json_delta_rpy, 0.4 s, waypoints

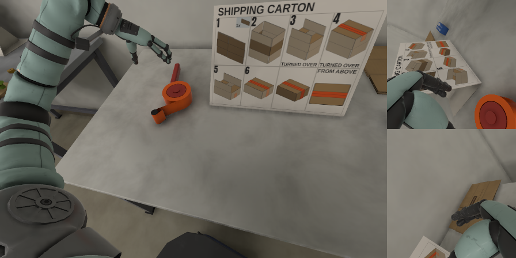R 529 -233 386, 70 70 -12, 65 -70 -29, 81, tips 13 -10 103, 18 89 104, 3 90 105. L 521 380 201, 24 10 -96, -36 93 0, 81, tips 13 10 103, 18 -89 104, 3 -90 105. Base. Head 29 40. Camera 208 41 452, 47 37 -80, 46 -88 -13

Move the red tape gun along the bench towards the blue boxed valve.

{"right": {"position": {"x": 0.0, "y": -0.6, "z": -0.1}, "rotation": {"roll": 0.0, "pitch": -0.1, "yaw": 0.0}}, "left": {"position": {"x": 49.9, "y": 11.3, "z": -43.7}, "grip": 0.95, "thumb": {"thumb_x": 0.1, "thumb_y": -6.9, "thumb_z": 1.2}, "index": {"index_x": 0.0, "index_y": 8.2, "index_z": 1.3}, "middle": {"middle_x": 0.0, "middle_y": 6.7, "middle_z": 0.0}}, "base": {"forward": -0.1, "left": -0.3, "turn_left": 0.0}}
